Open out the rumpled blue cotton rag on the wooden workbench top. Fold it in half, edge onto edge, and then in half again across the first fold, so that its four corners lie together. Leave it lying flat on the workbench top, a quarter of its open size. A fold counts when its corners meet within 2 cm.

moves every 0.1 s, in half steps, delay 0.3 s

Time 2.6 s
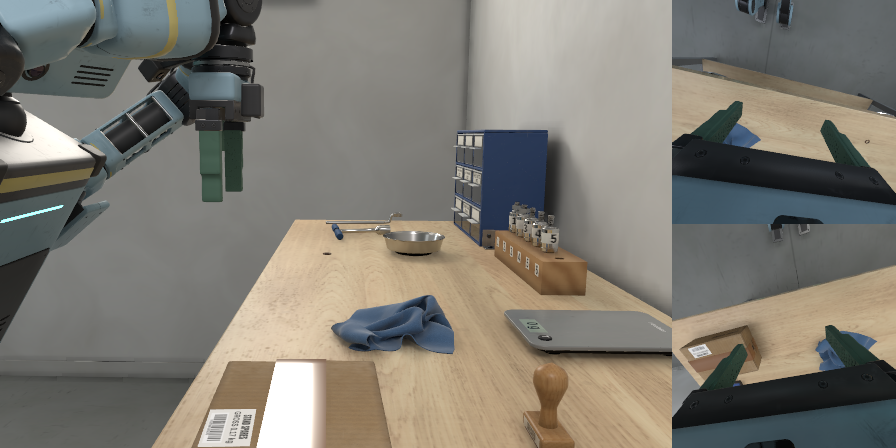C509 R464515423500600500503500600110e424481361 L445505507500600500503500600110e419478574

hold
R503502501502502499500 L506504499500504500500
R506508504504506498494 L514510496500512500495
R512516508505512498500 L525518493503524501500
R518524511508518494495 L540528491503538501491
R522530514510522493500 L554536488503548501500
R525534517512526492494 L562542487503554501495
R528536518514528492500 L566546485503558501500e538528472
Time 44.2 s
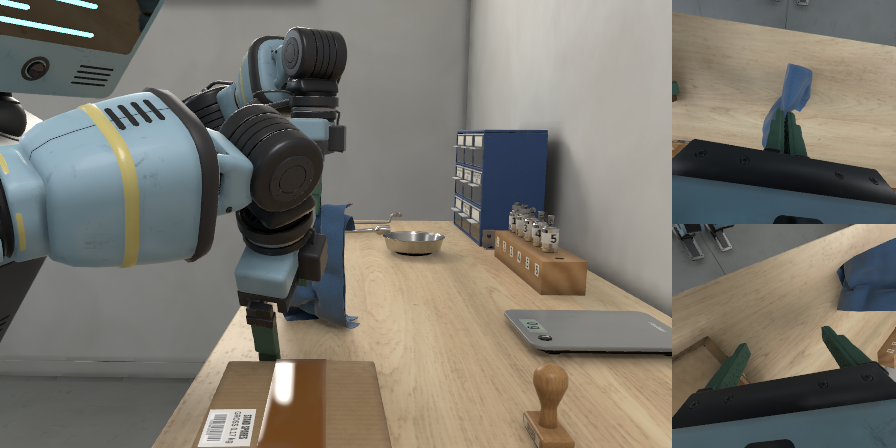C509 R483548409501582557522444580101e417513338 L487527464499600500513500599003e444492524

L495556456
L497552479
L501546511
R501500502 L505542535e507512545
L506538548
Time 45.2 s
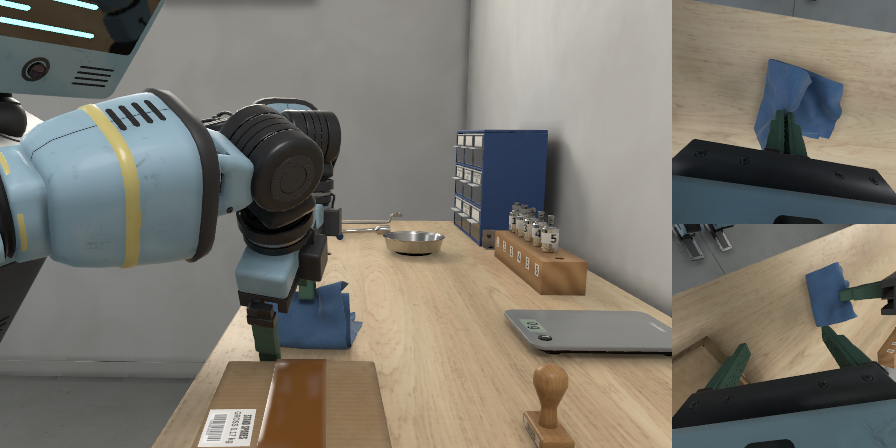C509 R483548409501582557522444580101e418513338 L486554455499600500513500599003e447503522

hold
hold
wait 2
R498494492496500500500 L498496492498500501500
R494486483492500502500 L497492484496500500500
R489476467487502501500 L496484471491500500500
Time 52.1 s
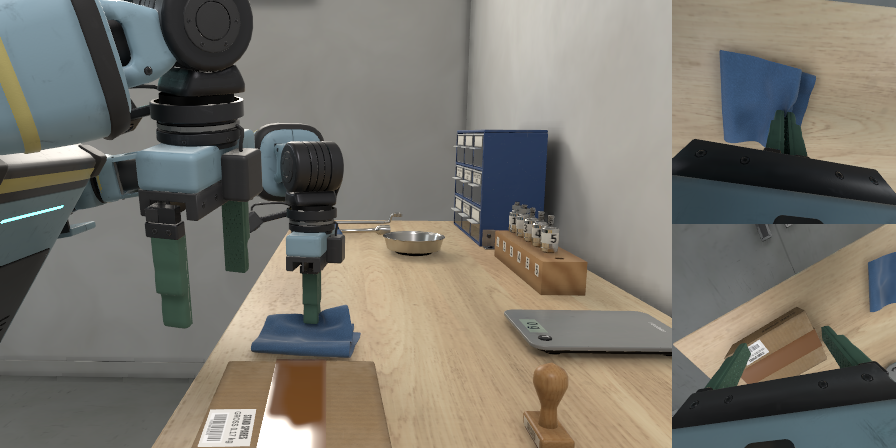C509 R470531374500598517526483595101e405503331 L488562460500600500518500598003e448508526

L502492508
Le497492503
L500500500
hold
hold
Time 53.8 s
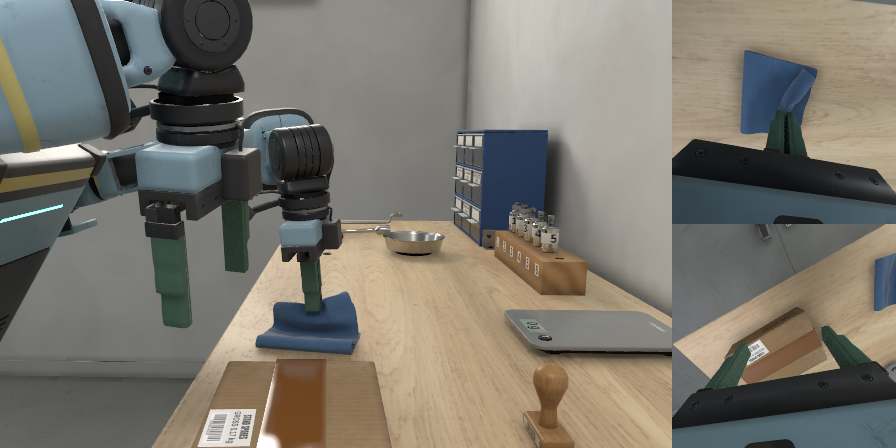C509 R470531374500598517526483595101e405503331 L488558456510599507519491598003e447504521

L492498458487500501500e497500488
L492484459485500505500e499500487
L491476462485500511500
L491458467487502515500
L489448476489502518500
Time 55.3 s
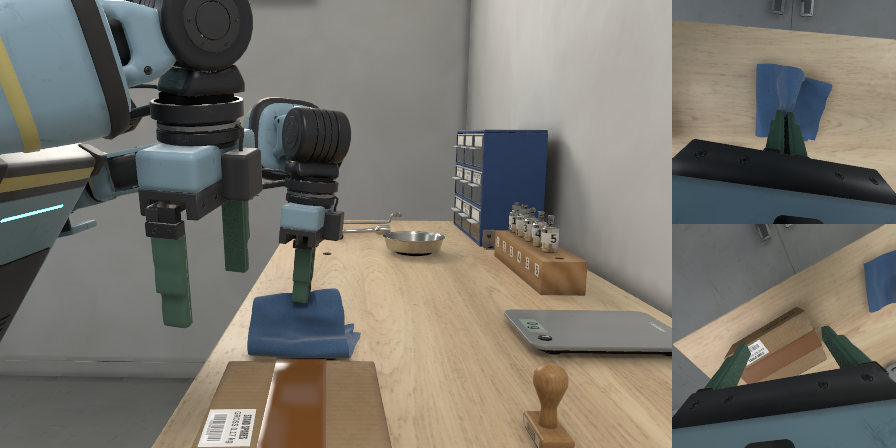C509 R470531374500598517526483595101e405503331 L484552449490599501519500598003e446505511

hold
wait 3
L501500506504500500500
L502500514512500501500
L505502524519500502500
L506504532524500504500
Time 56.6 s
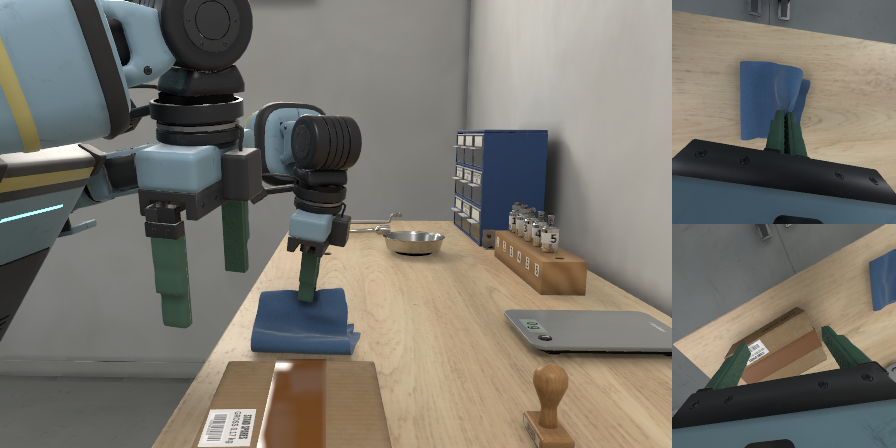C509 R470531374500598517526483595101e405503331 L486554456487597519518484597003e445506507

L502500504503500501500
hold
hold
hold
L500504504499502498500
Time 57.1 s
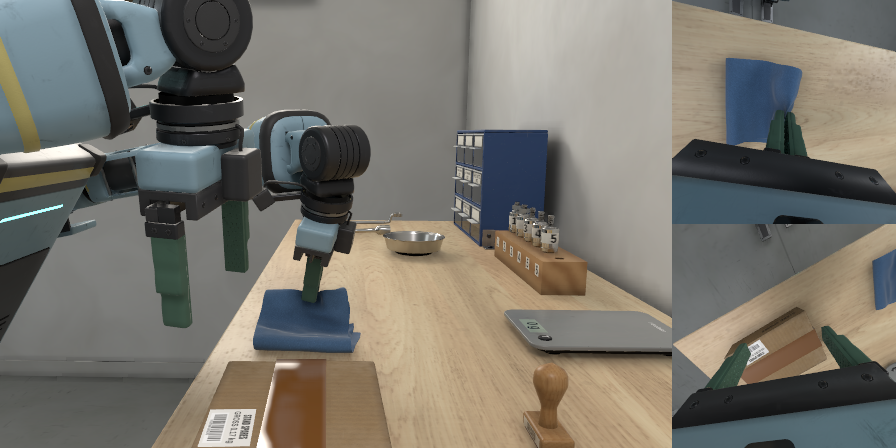C509 R470531374500598517526483595101e405503331 L487555461484595528518474595003e445507503

L501506506498502496500e501490522
Re498494501 L502512508498502492500
L500518504497502488500
L498524496491502489500
L499528487486504489500
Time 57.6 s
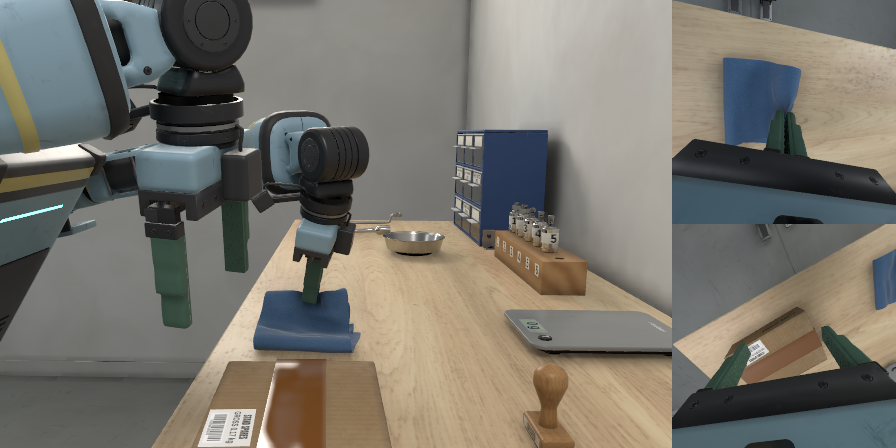C509 R470531374500598517526483595101e405503331 L487555461485595529518474595003e445506505

L498528481482504489500
L497524479480502489500
L498518486481502493500
L498512490485500496500
hold
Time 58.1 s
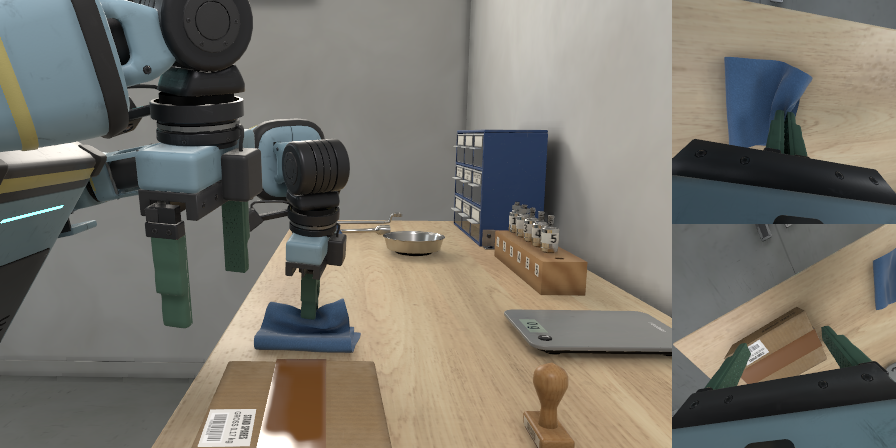C509 R470531374500598517526483595101e405502331 L486562460496598519518482597003e447507515

hold
hold
L500502500498502501500
L503504503496502500500
L507506506493500499500
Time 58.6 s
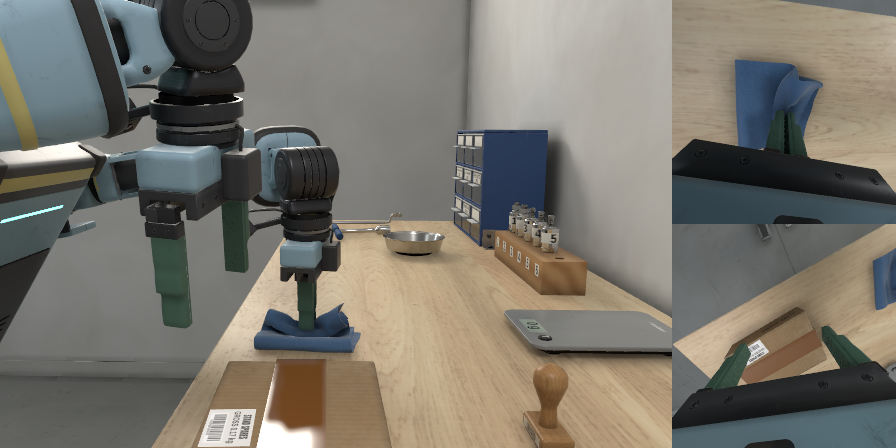C509 R470531374500598517526483595101e405502331 L486564457500600509518491598003e448508520

L507508506493500499500
L505510506494500501500
L502512505494500501500
L502510504494500501500
L500508504
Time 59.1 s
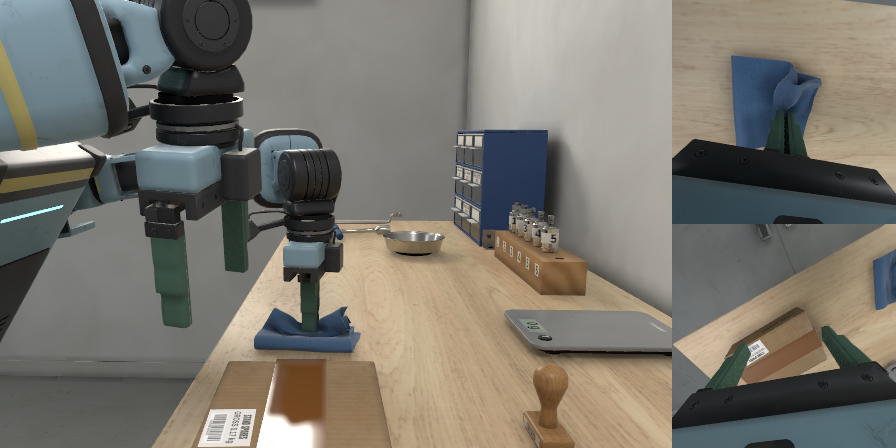C509 R470531374500598517526483595101e405502331 L487565458501600504519496598003e448509523

L499508503498500501500
L501506502
hold
hold
R502504508499506503497 L501506502498500501500
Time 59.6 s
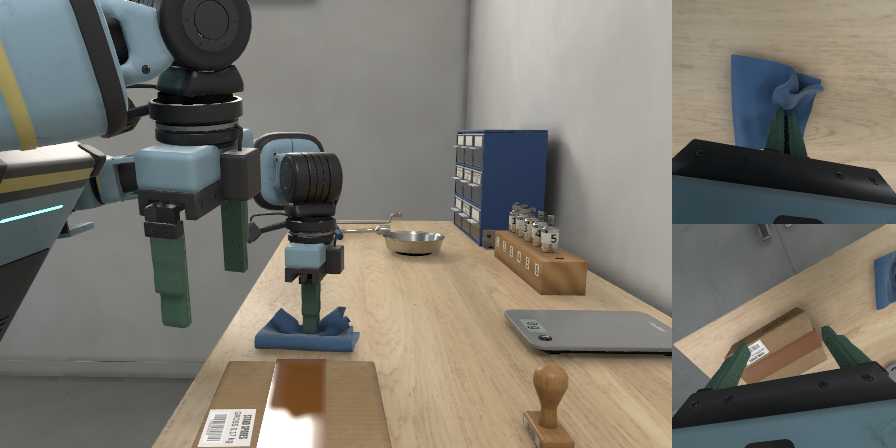C509 R469531374500598517526483595101e405502331 L487567459500600500519500598003e449511526

R505506520498512505489 L501508502496500502500
R509512538495522509500 L501508502495500502500
R513516551494532511490 L502508504490500502500
R513520562494540516500 L502508504487500501500
R514520568495544518490 L502508504486500502500
R513522571497546517500 L502510504486500504500
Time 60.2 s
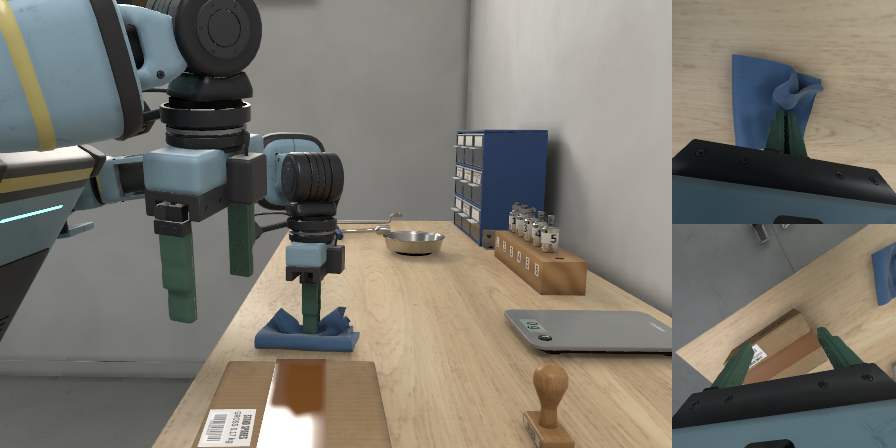C509 R470533378498599516535486592090e408501333 L487567459499600497519503598003e449511527

R514524573500546515495e538490540 L501510502486500504500
R514524575507544515500e531494534 L501510502486500504500
R516524578510544513495 L501510502486500504500
R517526580516544510500 L502510504487500501500
R518526578519544509495 L501510502487500501500
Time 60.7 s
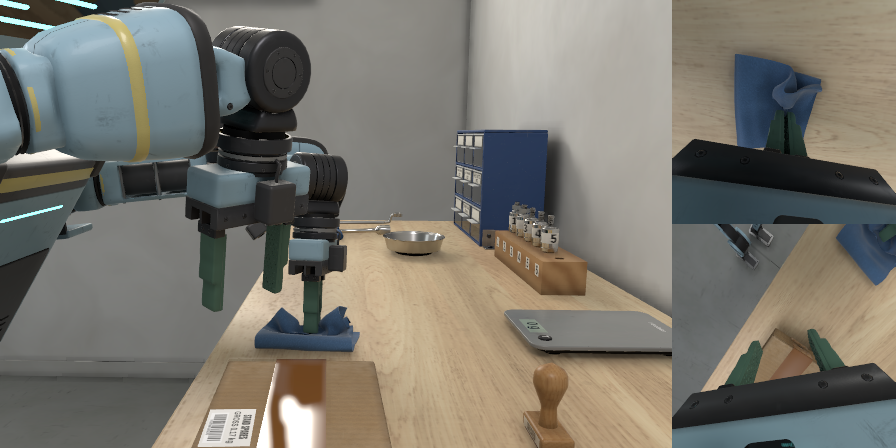C509 R474538396489598515570497571065e419499343 L487567459497599484519516597003e449514534

R519526579519546509500 L501510502488500503500e498508519
R519524579519544509495 L501510502488500503500
R518526578521542508500 L502510504486500504500
R515530572520542506495e510514508 L502510504485500505500
R516532568519540502500e508508507 L501510502482500504500
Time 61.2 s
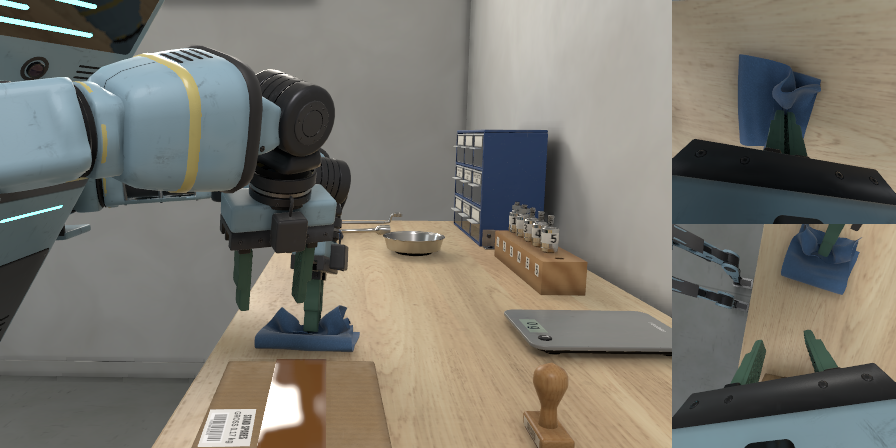C509 R479545417489594533593498536055e427501350 L487566459495596472518529594003e448517540

R514534564518538501497 L501512502482500504500
R511534557516532501500 L501512502482500504500
R510530546515528500500 L501512502482500504500
R509522533511522499500 L501512502488500503500
R506516522506514499500 L501512502493500503500
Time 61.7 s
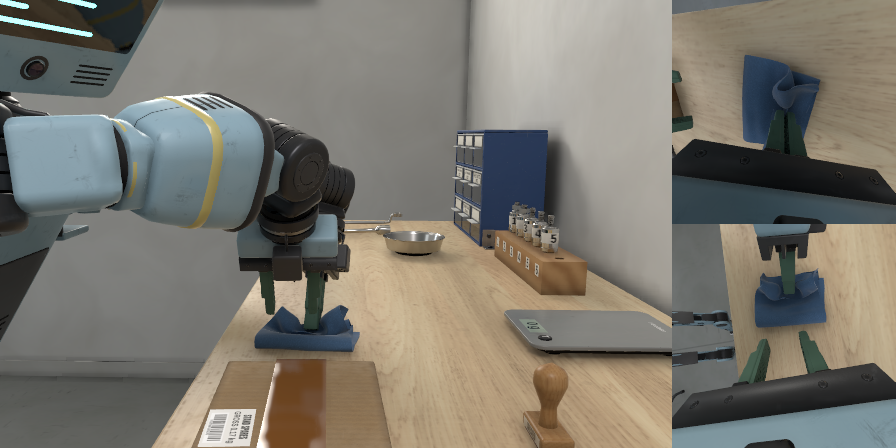C509 R483553437501586550600500499042e430505353 L488566460492590457517543588003e447521546

R504506509504506498500
hold
R502500499
hold
hold
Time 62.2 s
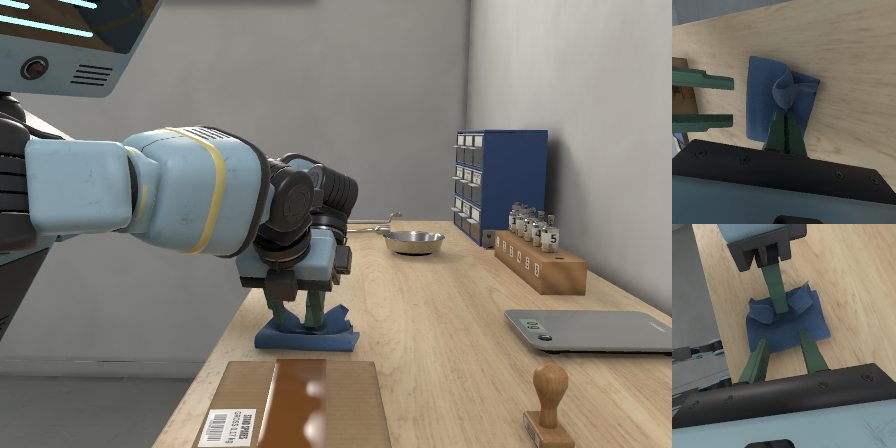C509 R485558445510582556598500482042e431507354 L488566460490585448516553583003e446525550

hold
R503502501
R504502500
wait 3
R502506504
R502510510
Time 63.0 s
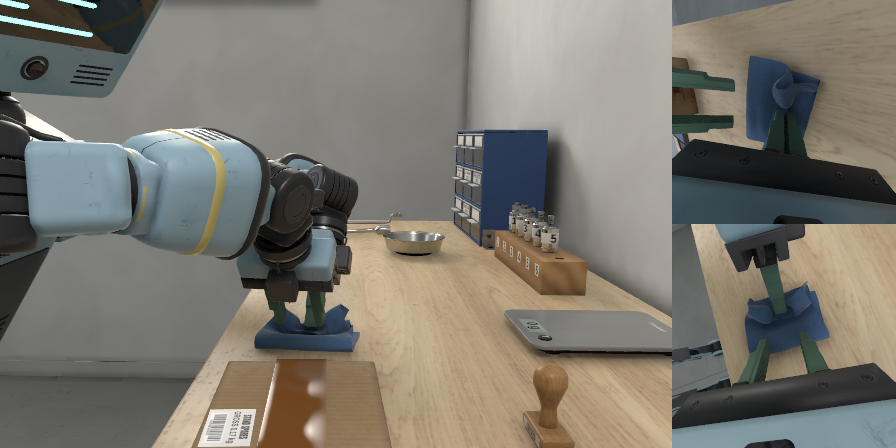C509 R485558445511582557598500482042e431508354 L488566460490585448516553583003e446525550

R504518518
R504524523
R504526523
R503522521
R502518514
R502514510499500503497
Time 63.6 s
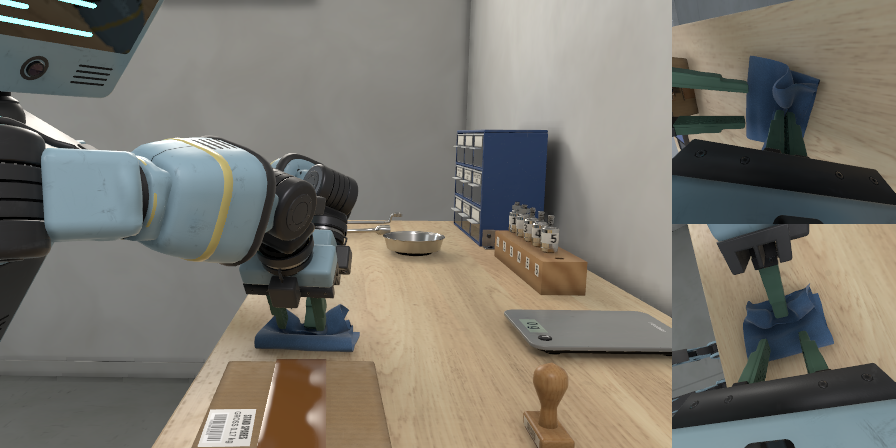C509 R485561447511582556598500482042e433509357 L488566460490585448516553583003e446525550

R503510507
R502508505500500500500
hold
hold
hold
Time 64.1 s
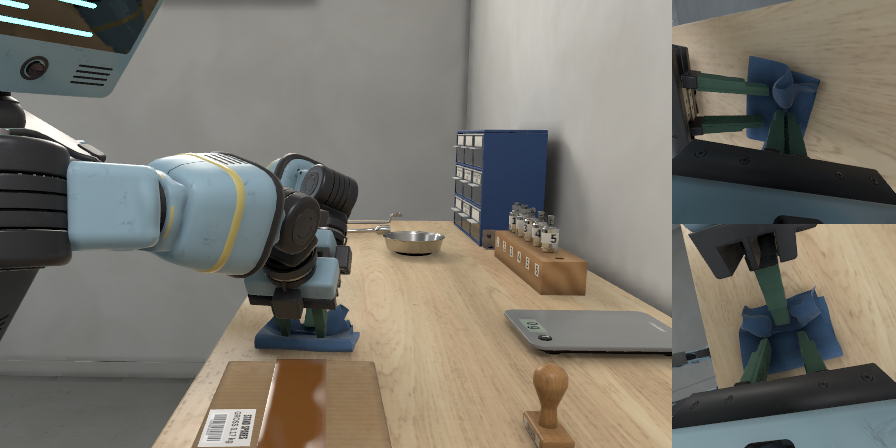C509 R486566452510582556598501482039e435511360 L488566460490585448516553583003e446525550

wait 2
R501500497 L501514502
R501500493
R499502489 L501516502
R500502485
R499502483
R499502483 L501518502503498501500
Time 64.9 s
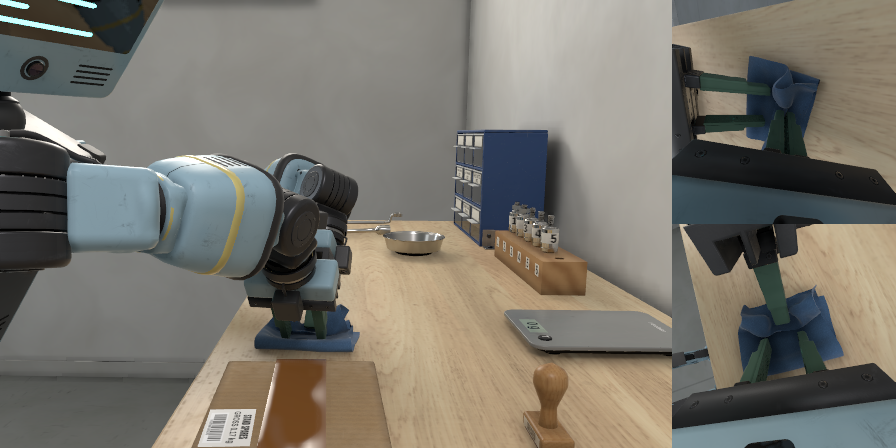C509 R486567452510582556598500482039e435511359 L488566460490585448516553583003e446525550

R499504483500502500500 L500518500
R499502483 L500518500503500501506
R500502485500500500500 L499516498503500501500
R501504484 L499518498503500501507
R500504485e493496490 L498516496
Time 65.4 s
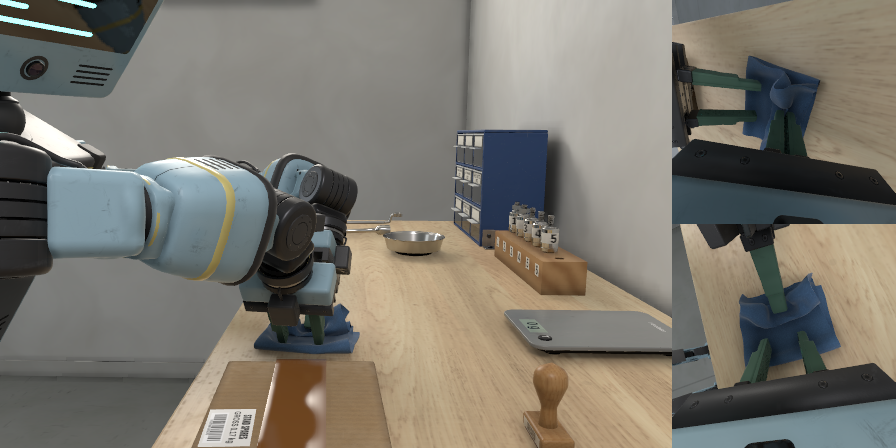C509 R485567447511582556598500481039e433512356 L488566460491585447516553583003e446525550

R500502487e496496491 L499518498503500501504
R500500491e496498495
R501502493e496498495 L500518500
hold
hold
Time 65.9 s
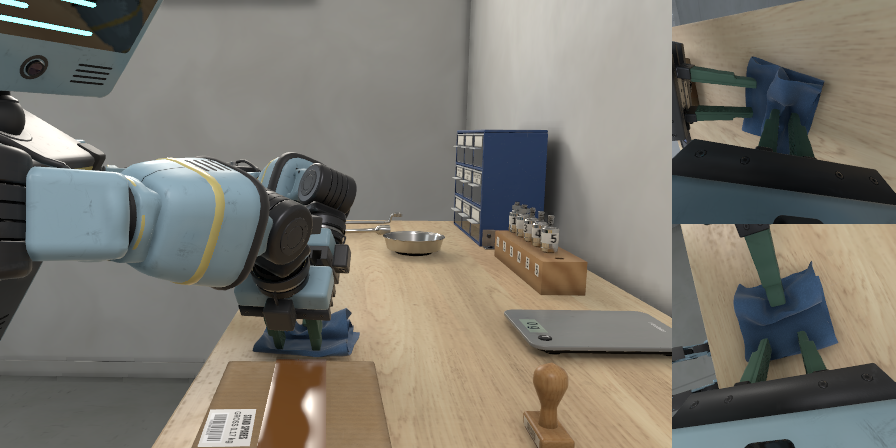C509 R484567443511582556598500481039e431511353 L487565459491584447516554583015e446525549

hold
R501494502
R502486504 L499518498503500503500
R504482514
R505486520
R506500522 L499518498
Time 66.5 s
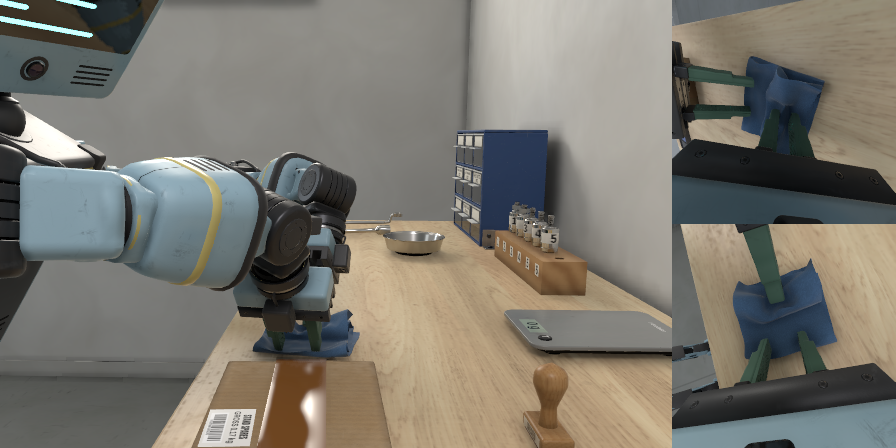C509 R484566442511582556598500481039e431511352 L487565459491585447516553583015e446525549

R506514519
R505522511
R503518501
R501512493
R498506486
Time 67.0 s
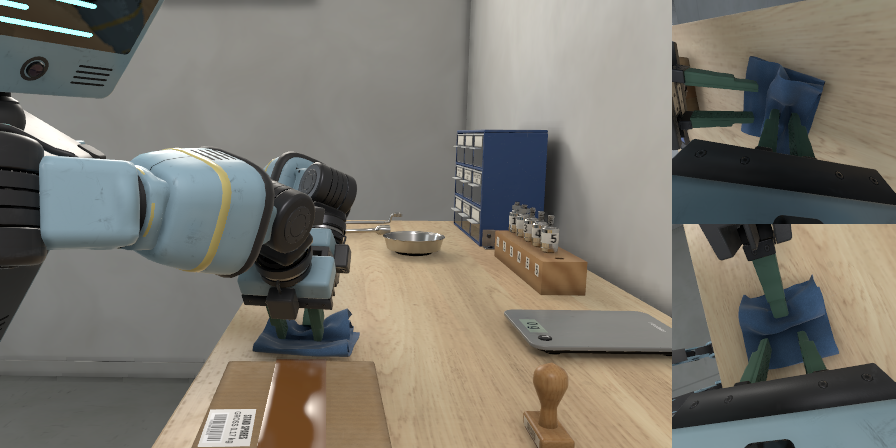C509 R485565447511582556598500481039e433510356 L487565458491585448515553584015e447525549

R498504481
R497504479
R497504479
R498504481
R500504485
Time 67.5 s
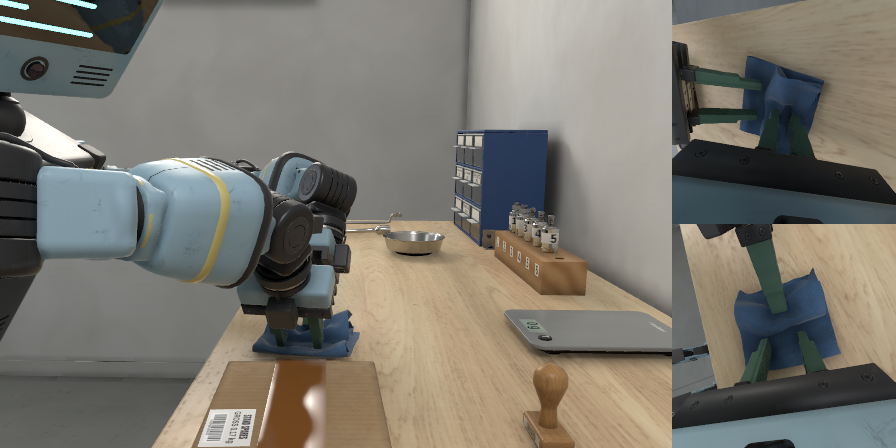C509 R485567445511582557598500481039e432511354 L487565458491585448515553584015e447525549

R499504489
R501504493
hold
hold
R502494499500498500504
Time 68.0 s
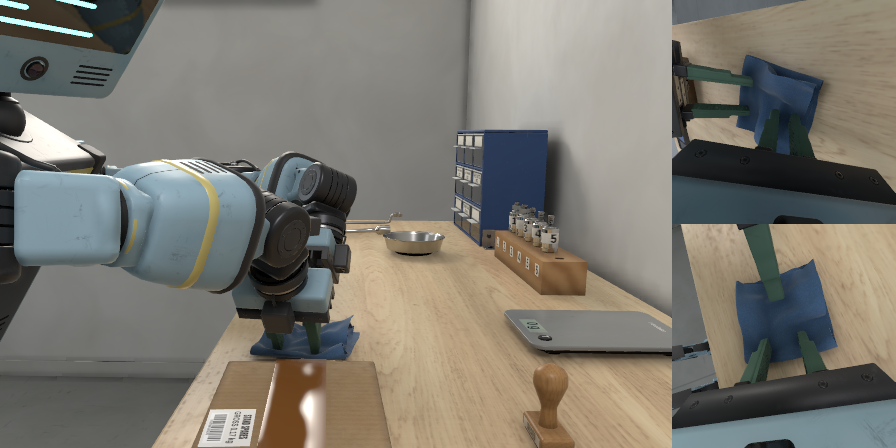C509 R484567441511582557598500481039e430512351 L487565458491585448515553584015e447525549

R503484501503498501519
R505474506506500499500
R507470515510500498523
R506470523513500499500
R507478530511500499517
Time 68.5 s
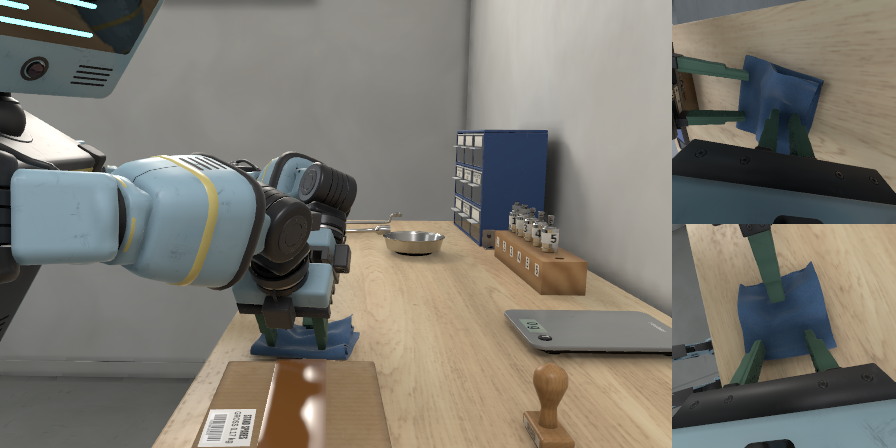C509 R484565441510581558598500482058e430512351 L487565458491585448515553584015e447525549

R509492533508500498500
R509502533506500499500e513500518
R506516528
R506524523502500499500
R505530515
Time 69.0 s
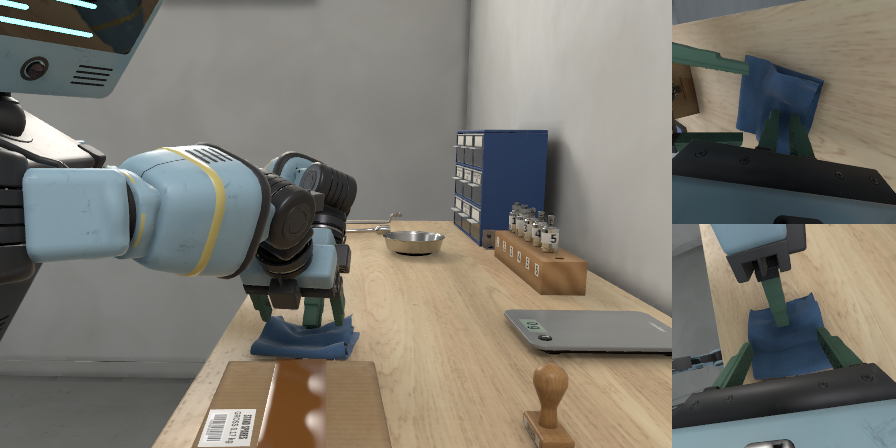C509 R486559449512575565598500482089e431512353 L487565458491585448515553584015e447525549

R504528509
R502524504
R501522502
R501516497
R500510491
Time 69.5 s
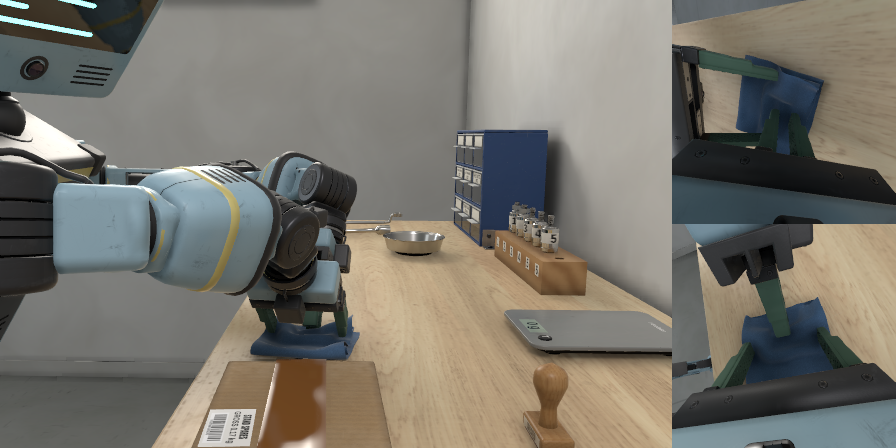C509 R487565453512575566598500482089e434514357 L487565458491585448515553584015e447525549

R500510487
R500510485
R500510485
hold
R500510491
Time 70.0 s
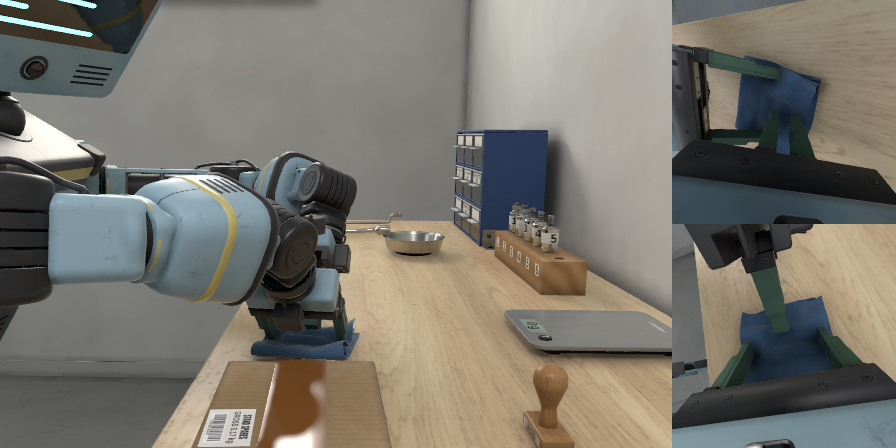C509 R487567452512574566598500482089e434516356 L487565459491585448515553584015e447525549

hold
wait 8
R500504496 L499512498
R499498494496500502503 L499506498503502503509
R500484491 L499488503
R500468491496502502503 L502472510504500500522
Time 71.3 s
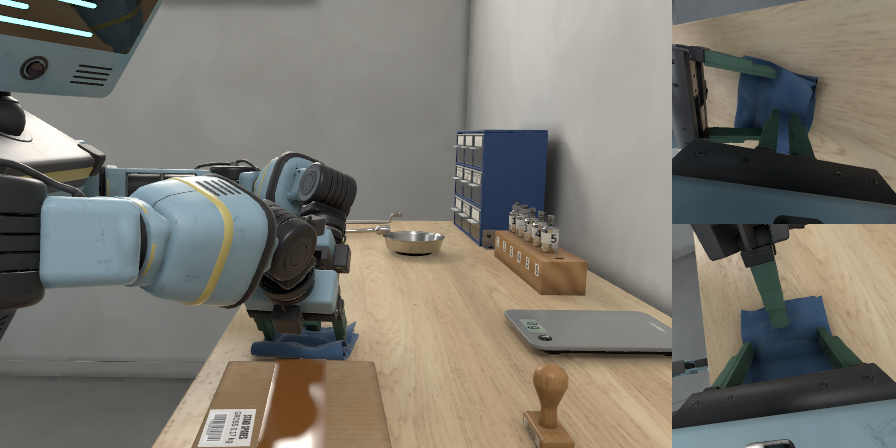C509 R486567451512574566598500482089e433516354 L487565458491585448515553583015e447525549

R500460491 L507460521506500499500
R502460490500500500500 L511456528508500498522
R505466487503500501500e493486490 L514464535510500498500
R508470488504500500505e494490492 L517474543511500499527
R508472488e495494494 L520478548511500499500
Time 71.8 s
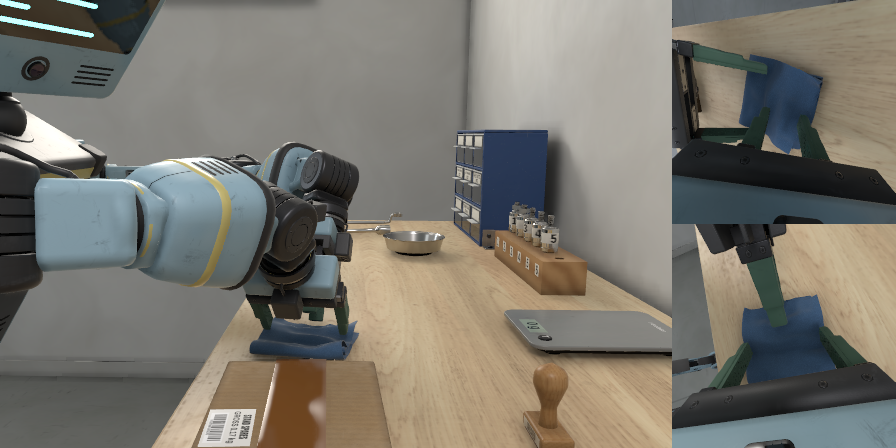C509 R486562449512575565598500481095e432513354 L488561460490586451516551585039e447521548

R508474490502500499500e494496496 L519480546508500498516
R507478490502500499500e496496495 L516484535506500499500
R504486494e496496495 L511490524506500499500
R503492497502500499500e500498500
L502498504
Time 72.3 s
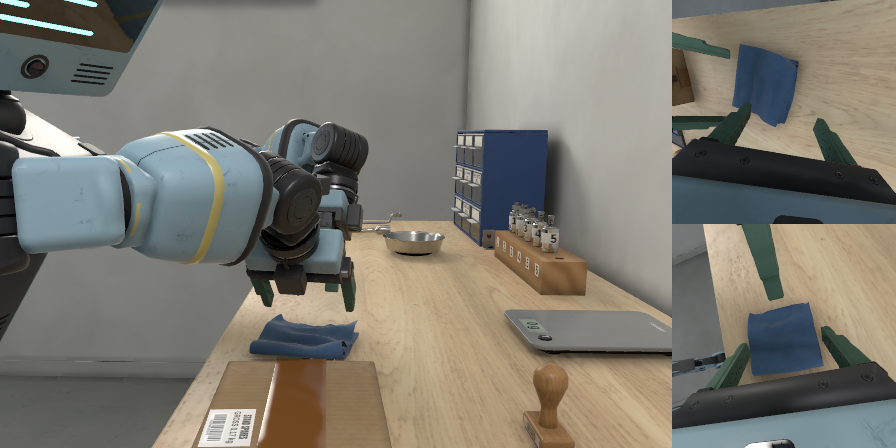C509 R488553446512574567598500481100e430510352 L493552472491591459517542589090e446515550

hold
hold
hold
hold
hold
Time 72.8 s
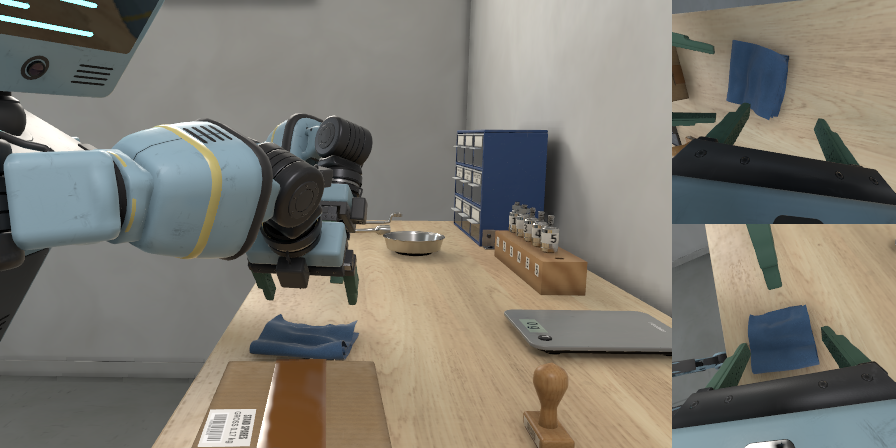C509 R489551445513573567598500481100e430510351 L494550475492592461517540590090e446514551

R498500501
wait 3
R502502504496500502493 L502498508
R504504509488500503475 L504496518498500501504
R506506519479500503500 L508492532
R507506525473500504474 L510488542496500500504
R507508525469500505500 L513486547e490494527
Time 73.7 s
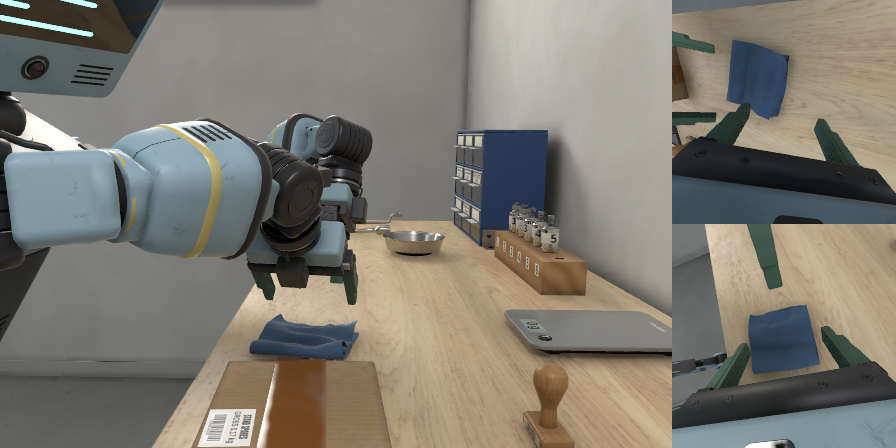C509 R489551445512574567598500481096e430510352 L494550475492592461517540590090e445514551

R507510525469500505477e524464568 L514486549496500500504e487492526
R507514530468500506500 L514486549494500501500
R510518535465500505480 L514488546494500501505
R508530541461500507500 L513496547492500502500
R508534541463500506490 L513494543492500502503
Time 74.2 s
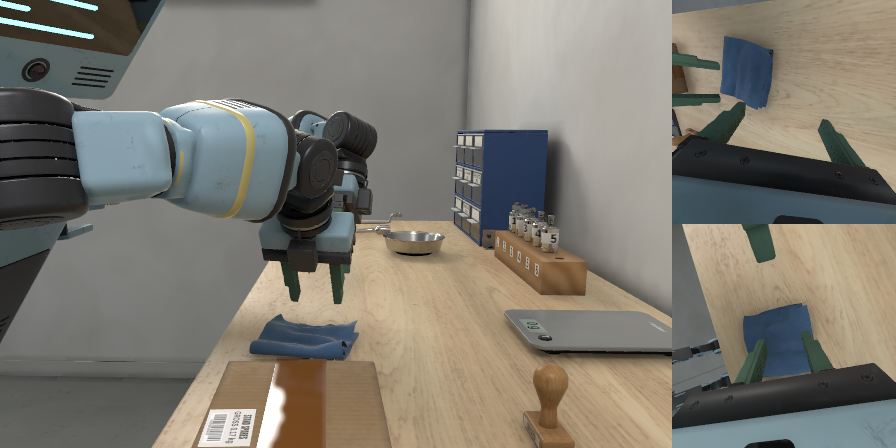C509 R490553451508588547598501481041e437502366 L497547486492590458517543589102e443513557

R507532534469500505500 L510496535494500501500
R505530524477500504500 L506496523496500500500
R502528514487500501500 L506498513
R501528506
R501524502497500499500
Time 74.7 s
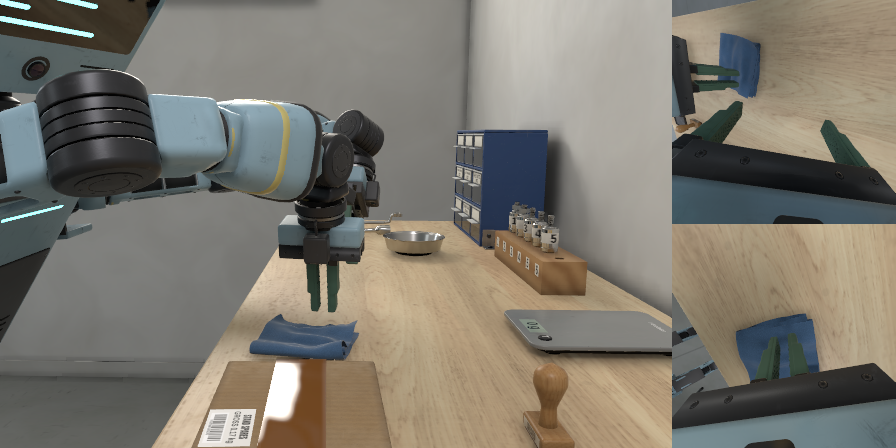C509 R493559460503598520598501481013e443498392 L501545497491587452516549586110e441515562

R500522500
R501516502
R500512500
R500506500
hold
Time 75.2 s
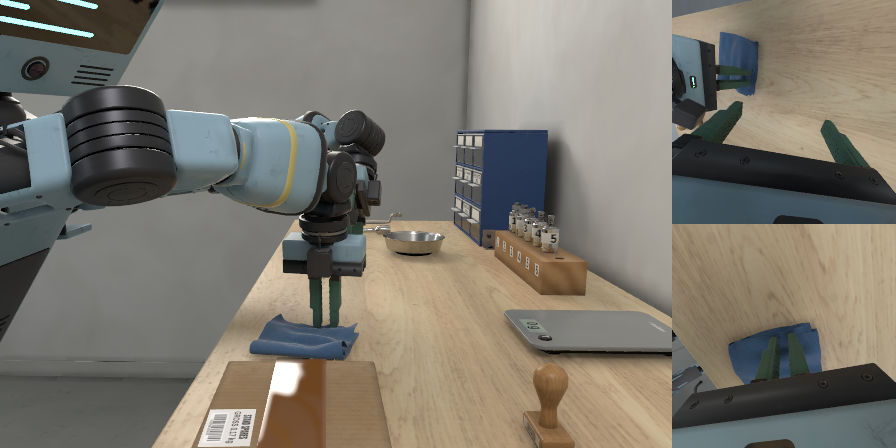C509 R493567462502599511598500481013e444501398 L502545499491587451516550585110e441515563

hold
R500496500
R502488499498496501500
R502480499498488501500
R504476498498478501500
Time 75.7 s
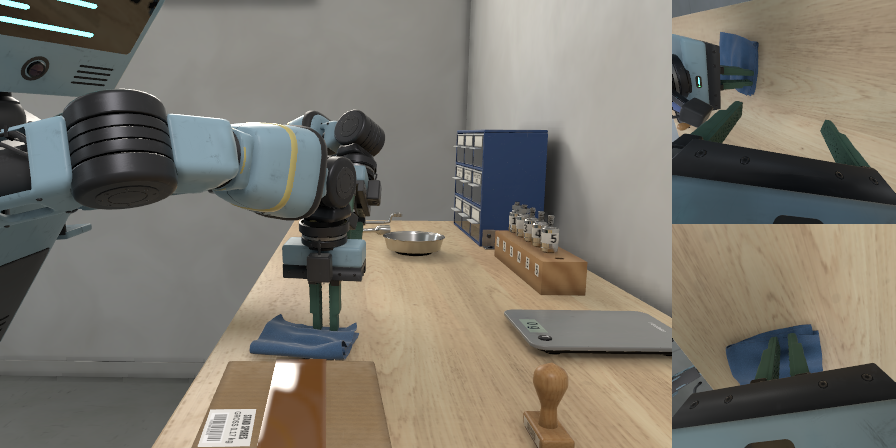C509 R493568463502599511598500481013e444502398 L501545499491587451516550585110e441515563

R505478498497464499500
R505484498497450499500
R506488495496444500500
R506490495495442498500e500502515
R506490495495442498500e498498514
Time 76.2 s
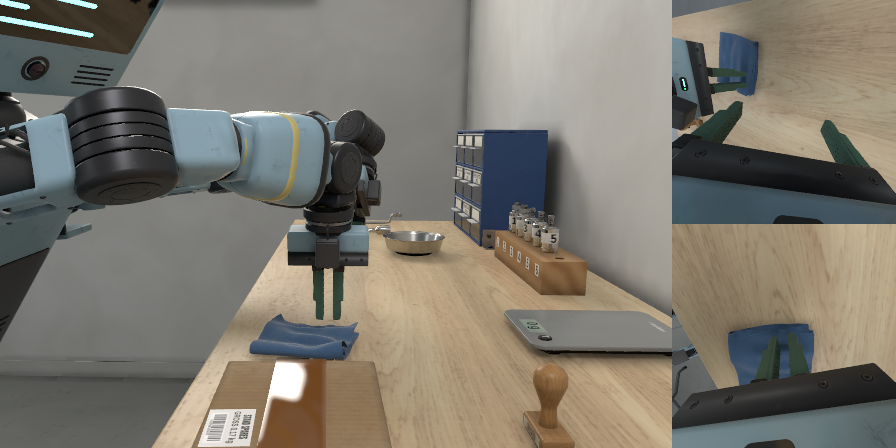C509 R494562462500600509600500502013e444501399 L501545499491587451516550585110e441515563

R506490495495442498500e500502515
R508494494496444500500e501504517
R510500493496442500500
R511502495495442498500
R508506494493444499500
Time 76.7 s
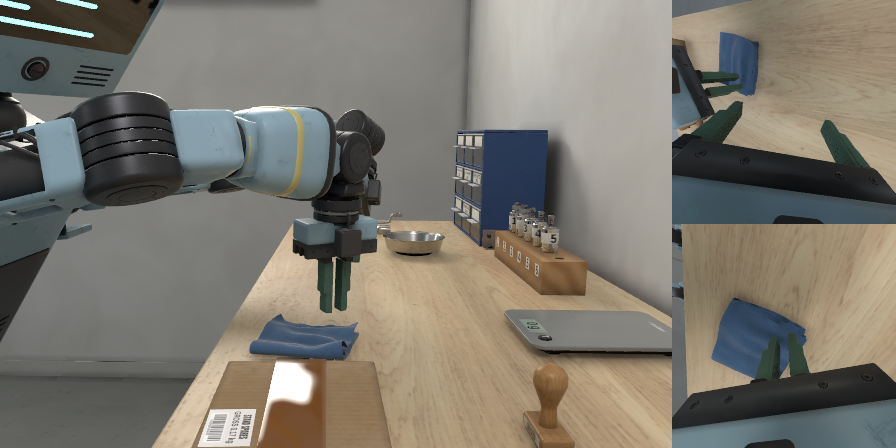C509 R496560461497600504585501553013e444502403 L501545499491587451516550585110e441515563

R510506493493444499500
R510508493493444499500
R510508493493448499500
R508510494496456500500
R505516498497470499500
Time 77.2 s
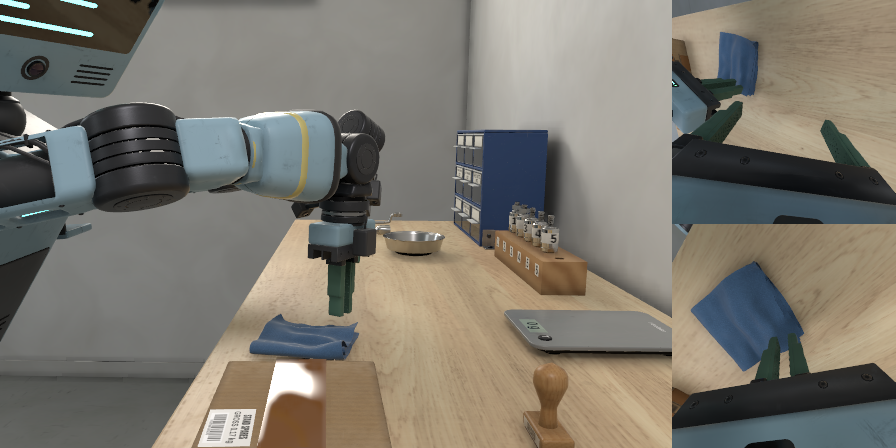C509 R498561459497600497550504586013e445504407 L501545499491587451516550585110e441515563

R502522499497486499500
R500526500498494501500
R500526500
R502520499
R502512499
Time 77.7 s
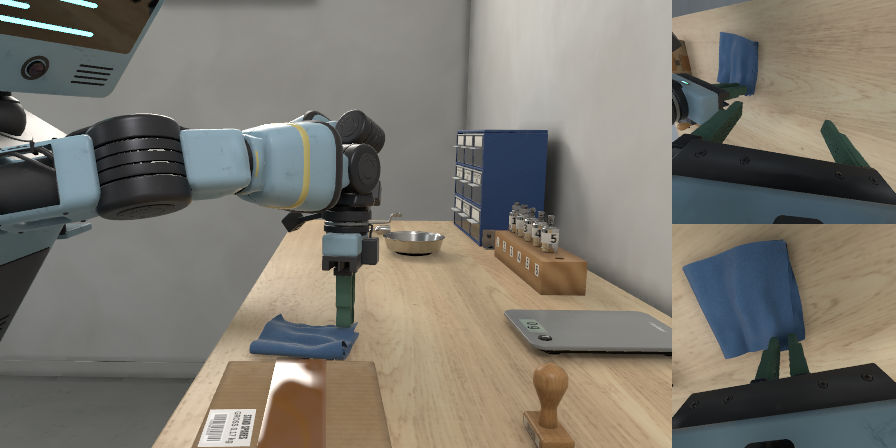C509 R500565458499600492518508598013e445506409 L502545499491587451516550585110e441515563

R500510500
hold
hold
R499510498500502500504
R500510496500502500511
R499512494
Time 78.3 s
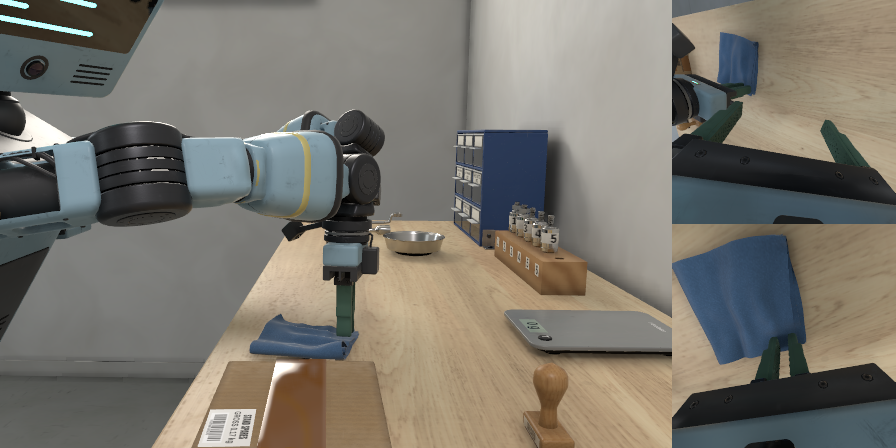C509 R500568458499600493518507598013e445508409 L501545499491587451516550585110e441515563

R499512494503500501508
R498514490
R498514490501502502508
R497514488
R498514490500500500508
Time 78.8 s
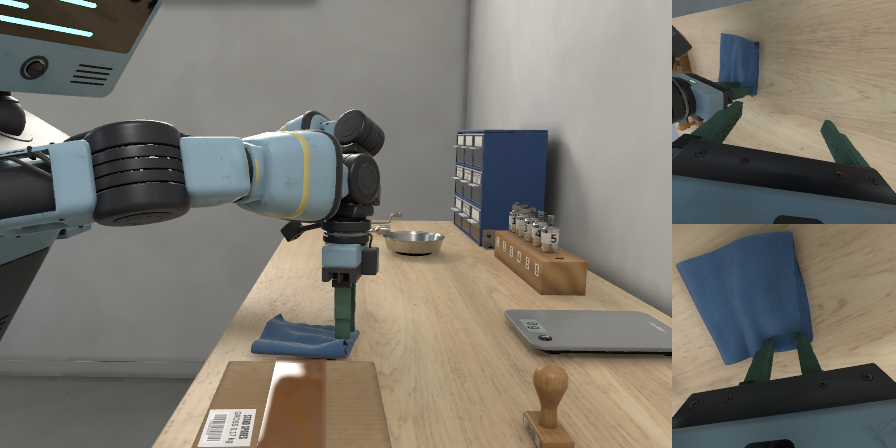C509 R500568457499600495518505598032e446508406 L501545499491587451516550585110e441515563

R499514487
R497514488499500503508
R498512486
R498514490496500502508
R497512488
